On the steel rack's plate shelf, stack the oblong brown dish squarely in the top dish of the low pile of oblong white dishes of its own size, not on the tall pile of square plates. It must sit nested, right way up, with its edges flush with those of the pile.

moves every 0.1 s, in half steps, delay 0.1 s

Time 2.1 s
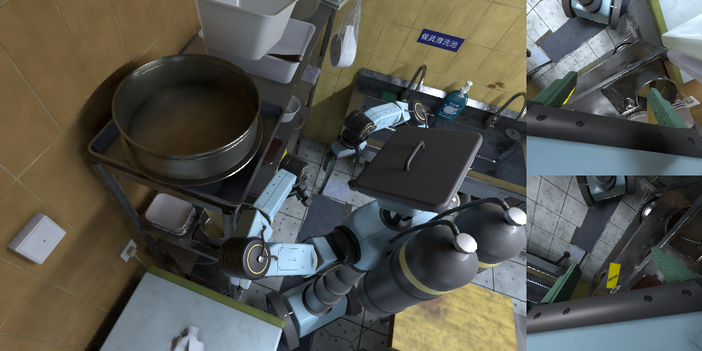C557 R584725413500600500410501457110e645693448 L531733376499600500409499457110e500674307

hold
R500494500 L500494500
R500480500e500482500 L500480500e500482500
R500464500e500464500 L500464500e500464500
R500454500e500454500 L500454500e500456500
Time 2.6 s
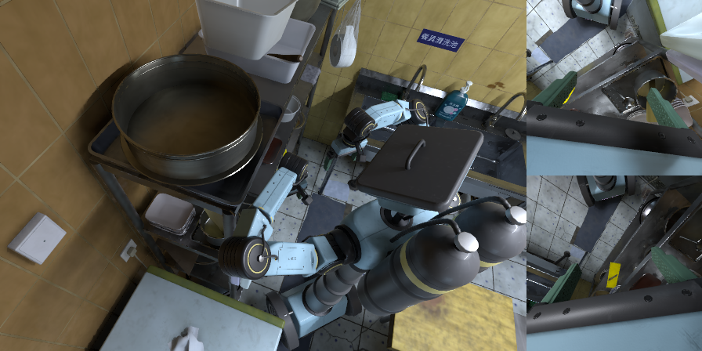C557 R584721413500600500410501457110e645691448 L531730376499600500410499457110e500673307

R500454500e499456498 L500454500e502456499
R500458500e500458500 L500458500e500458500
R500470500e501464502 L500470500e496462502
Le498478501
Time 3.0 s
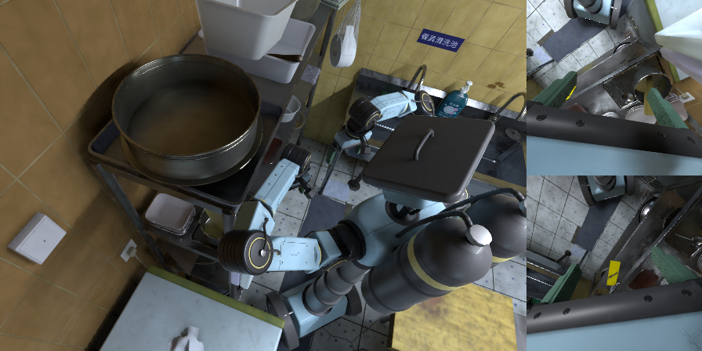C557 R584712413500600501410501457110e645681448 L531720376499600500410499457110e500663307

hold
R500500500 L500500500
hold
hold
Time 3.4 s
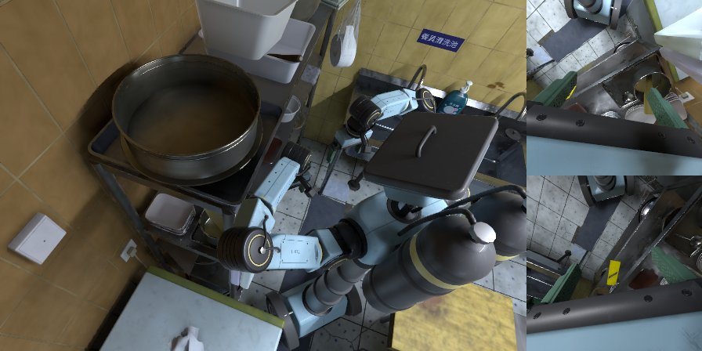C557 R584711413500600500410501457110e645679449 L532720376499600500409499457110e500661307

L508478514506502500486
L515456533514506498472
L522436545523510497500
L525420552528512495482
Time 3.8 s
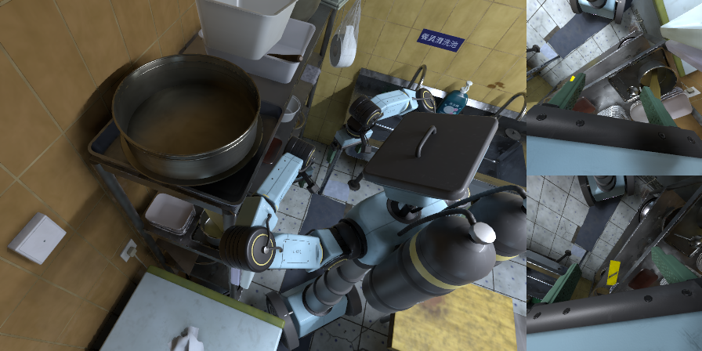C557 R584711413500600500410501457110e645679448 L534713380500600507408503460082e501659308

L530406557532512494500
L531396561535514490486
L530388557537516489500
L528384549538518487486
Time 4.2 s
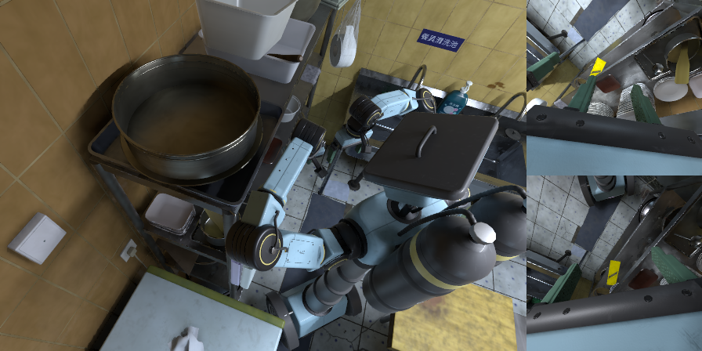C557 R584711413500600501410501457110e645679448 L540692393508595531405517473054e505655308

L527378539539518484500
L524376531539518484485
L524374516538520482500
L524372505537520481500
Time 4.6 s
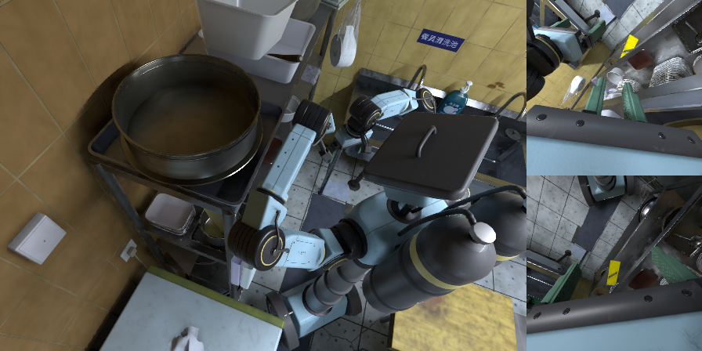C557 R584711413500600501410501457110e645679448 L546665401523581554406532493026e506654309

L522372491537522479500
L521374477537522479500
L518378460536524477500
L518382448534526473500
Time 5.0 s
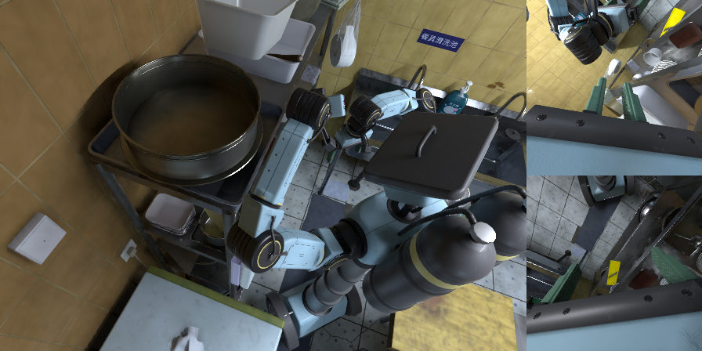C557 R584711413500600500410501457110e645679448 L551637398544559568413545518026e505655308

L518388437532526472500
L515394425528528474500
L512404413526532474500
L510412403524534473500
